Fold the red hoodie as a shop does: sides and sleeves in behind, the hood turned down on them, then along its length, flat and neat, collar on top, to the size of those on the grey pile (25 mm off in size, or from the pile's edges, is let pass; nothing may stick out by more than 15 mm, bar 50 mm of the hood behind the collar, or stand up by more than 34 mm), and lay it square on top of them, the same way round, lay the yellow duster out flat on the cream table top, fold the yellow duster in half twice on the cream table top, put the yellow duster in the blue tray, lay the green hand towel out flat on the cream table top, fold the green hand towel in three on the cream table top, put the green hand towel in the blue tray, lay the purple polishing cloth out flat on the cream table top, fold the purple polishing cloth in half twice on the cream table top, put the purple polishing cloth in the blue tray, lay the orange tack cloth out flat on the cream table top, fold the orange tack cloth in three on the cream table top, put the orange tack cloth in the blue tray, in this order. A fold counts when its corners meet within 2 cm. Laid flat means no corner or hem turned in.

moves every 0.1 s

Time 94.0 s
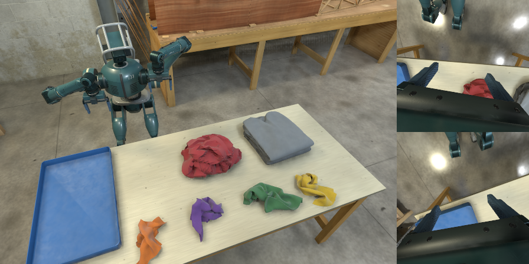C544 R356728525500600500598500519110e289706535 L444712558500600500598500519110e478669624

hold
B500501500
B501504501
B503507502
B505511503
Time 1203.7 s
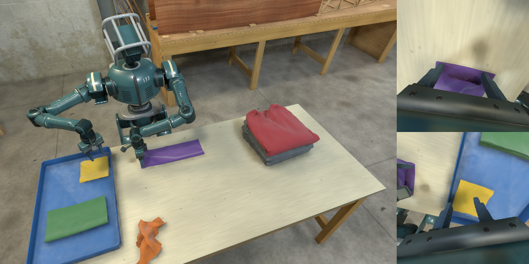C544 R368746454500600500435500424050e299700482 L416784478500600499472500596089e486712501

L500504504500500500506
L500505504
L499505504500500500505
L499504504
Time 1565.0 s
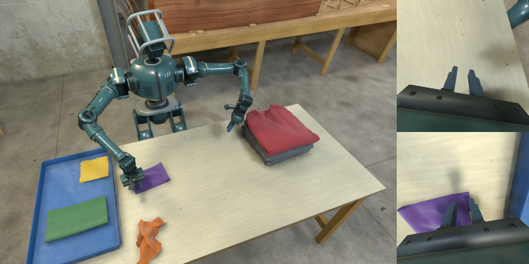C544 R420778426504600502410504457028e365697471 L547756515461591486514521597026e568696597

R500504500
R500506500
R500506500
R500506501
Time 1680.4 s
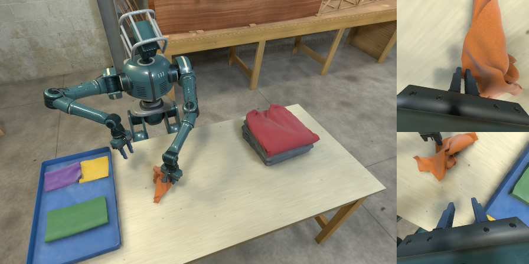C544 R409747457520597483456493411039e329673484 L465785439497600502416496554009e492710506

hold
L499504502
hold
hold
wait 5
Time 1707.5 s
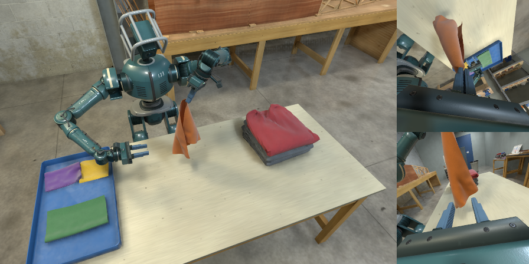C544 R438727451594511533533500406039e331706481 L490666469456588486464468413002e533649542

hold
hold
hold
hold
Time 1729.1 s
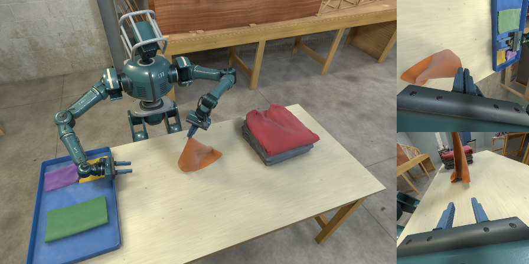C544 R415750440590530532533500406039e328707483 L490714460456589486411457513002e543676537

R508503510500506500505
R517507520500512499500
R519508524500514499500
R518507523499514499500
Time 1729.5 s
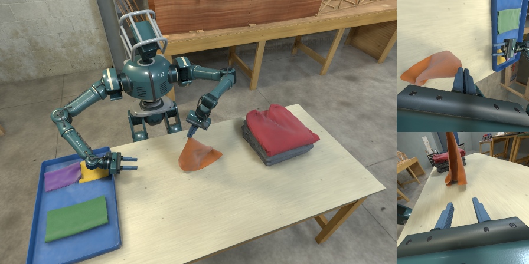C544 R422753448594529516517500401044e322708488 L490713460456589486411457513002e543676537

R518506523500513499500
R518506523500513498500
R518506522500514498500
R517506522500514499500
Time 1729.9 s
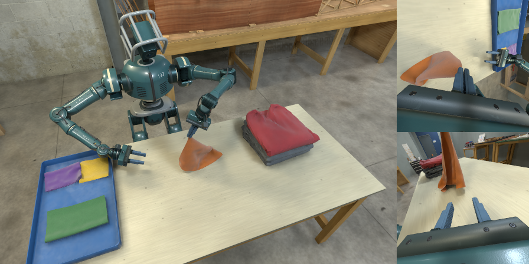C544 R430755459596527496496499400044e317710494 L490714460456589486411457513002e543676537

R517506523500513499500
R518507522500513498500
R521507513499513498500
R524508503499512498500
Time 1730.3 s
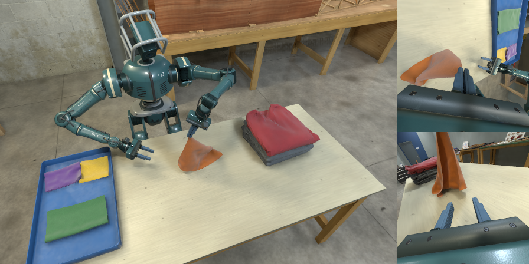C544 R438758466594525477476499403044e317721499 L490713460456589486411457513002e543676537

R526508499499511498500
R527507499499511498500
R527507499499512498500e527545516
R526508499499512498500
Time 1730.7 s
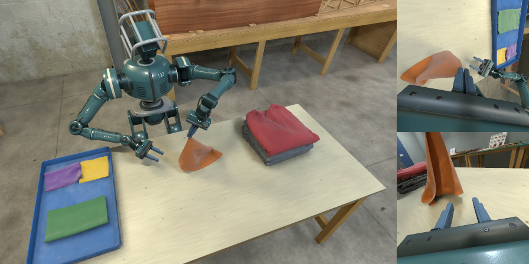C544 R449761466590522462462499408044e327741504 L490713460456589486411457513002e543675537

R525508500499511498500
R525508500499511498500
R527509500499511498500
R525508499499511498500
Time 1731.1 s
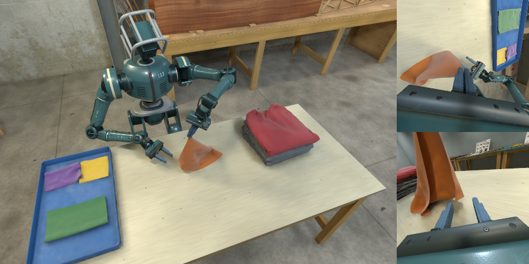C544 R462766466582518446445499417044e342757514 L490714460456589486410457513002e543675537

R515505500500507499500
hold
R500500500
hold
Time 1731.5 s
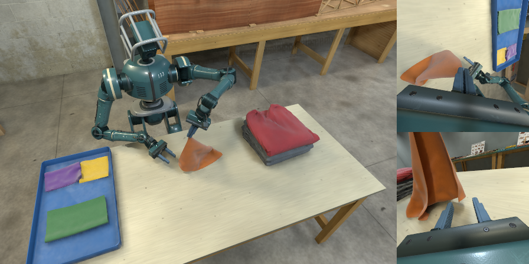C544 R464766466580518442441499419044e349762518 L490714460456589486410457513002e543675537

hold
hold
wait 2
Re496493488
Re494487476
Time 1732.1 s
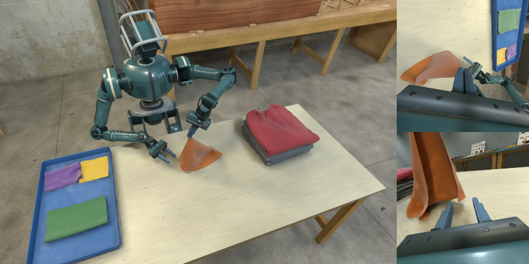C544 R465766466580518442442499419044e348760516 L490713460456589486411457513002e543675537

Re494484472
Re495482471
Re497480471
Re499480471
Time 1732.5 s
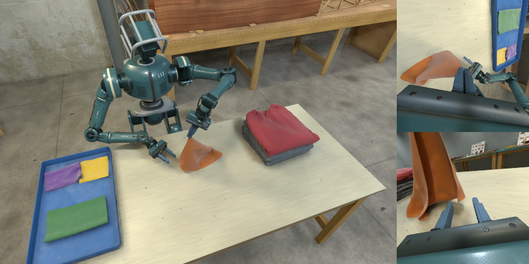C544 R464766466580518442441499419044e346753503 L490713460456589486411457513002e543675537

Re501479471
Re503477471
Re505476473
R500500500500500500500e507476474
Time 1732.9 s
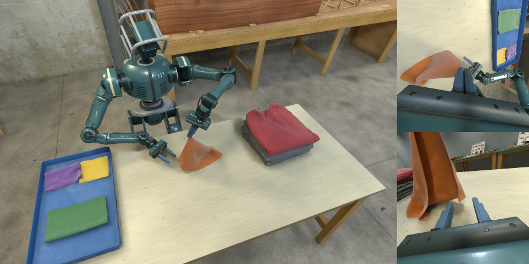C544 R464766466580518442441499419044e347743491 L490713460456589486410457513002e543675537

Re508477477
hold
hold
hold
hold
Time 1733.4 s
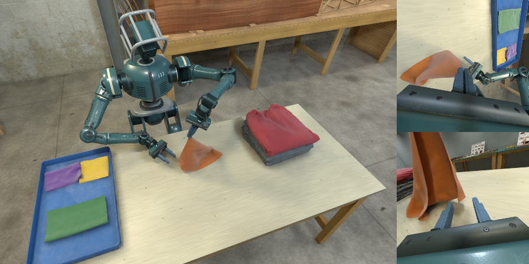C544 R464766466580518442441499419044e349737485 L490714460456589486411457513002e543675537

R509503497503502503495
R517505495505503506500
R520505495506504508500
R519505495506504508492e528494488
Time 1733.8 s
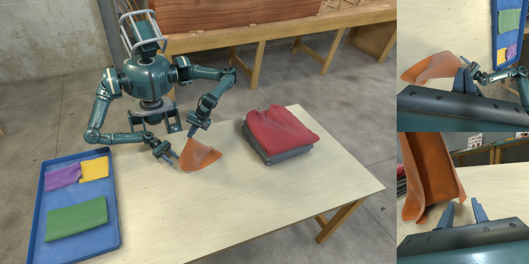C544 R470768464576527440438500421039e357737482 L490714460456589486411457513002e543675537

R514504495504502504500
R509503495
R507503495
R506502494
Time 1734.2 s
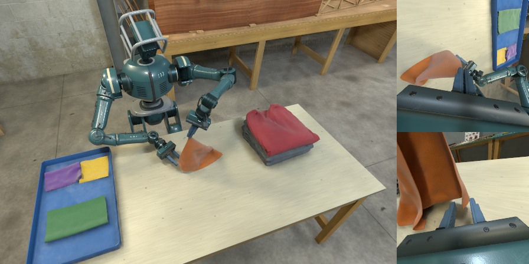C544 R476770462573532440437500423031e363736480 L490713460456589486410457513002e543675537

R506503494
R506503495
R504502497
hold
